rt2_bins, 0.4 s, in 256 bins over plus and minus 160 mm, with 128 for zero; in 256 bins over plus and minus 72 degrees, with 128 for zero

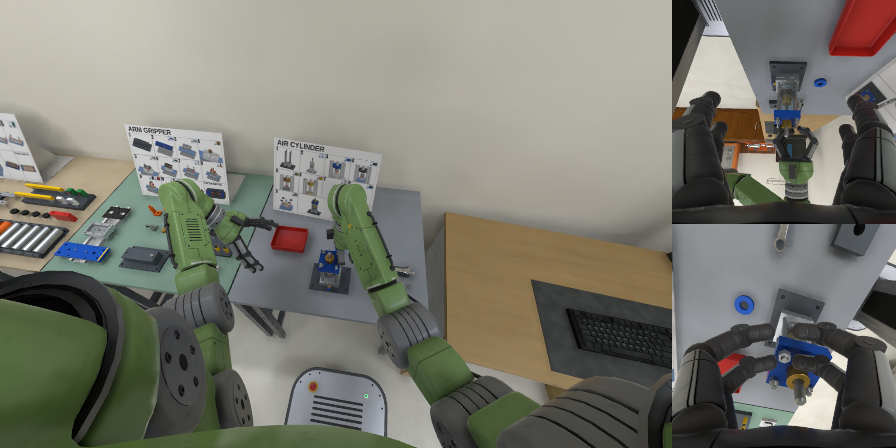R 488 41 152, 0 1 -100, -95 -31 -1, 15, tips 18 -15 131, 18 15 130, -18 16 131, -18 -16 130. L 449 281 201, 0 -65 -76, 100 0 0, 126, tips 18 74 147, 18 -74 147, -18 -74 147, -18 74 147. Base. Camera 106 12 838, 58 8 -81, 14 -99 0

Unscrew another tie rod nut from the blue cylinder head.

0 128 128 128 128 128 126 229 128 131 128 128 126 128 128 126 128 128 131 128 128 128 128 128 128 128 0 128 128 128 128 128 128 128 128 128 128 128 128 128 128 128
